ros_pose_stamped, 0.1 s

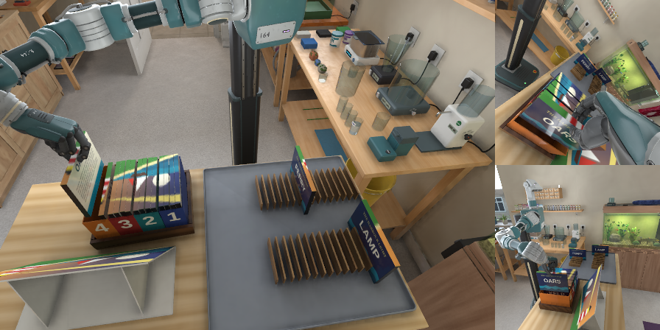R 287 -629 279, 15 -4 -99, 20 98 0, 9, tips 15 35 123, 23 59 125, 6 59 125, -10 43 56, -22 42 51. Base. Camera 856 -416 757, -60 27 -76, 40 92 1
pose: {position: {x: 0.2872, y: -0.6286, z: 0.2793}, orientation: {x: 0.099, y: 0.992, z: -0.010, w: 0.078}}
gripper: {position: 0.0087}
thumb: {thumb_x: 0.0149, thumb_y: 0.0355, thumb_z: 0.1234}
index: {index_x: 0.0235, index_y: 0.0593, index_z: 0.1248}
middle: {middle_x: 0.0059, middle_y: 0.0590, middle_z: 0.1246}
ring: {ring_x: -0.0104, ring_y: 0.0426, ring_z: 0.0557}
little: {little_x: -0.0219, little_y: 0.0416, little_z: 0.0507}
base: {forward: 0.0000, left: 0.0000, turn_left: 0.000}

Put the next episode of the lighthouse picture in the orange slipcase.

pose: {position: {x: 0.2898, y: -0.6212, z: 0.2754}, orientation: {x: 0.095, y: 0.992, z: 0.000, w: 0.082}}
gripper: {position: 0.0000}
thumb: {thumb_x: 0.0159, thumb_y: 0.0536, thumb_z: 0.1164}
index: {index_x: 0.0220, index_y: 0.0502, index_z: 0.1216}
middle: {middle_x: 0.0055, middle_y: 0.0482, middle_z: 0.1197}
ring: {ring_x: -0.0107, ring_y: 0.0425, ring_z: 0.0558}
little: {little_x: -0.0214, little_y: 0.0416, little_z: 0.0506}
base: {forward: 0.0000, left: -0.0001, turn_left: 0.000}
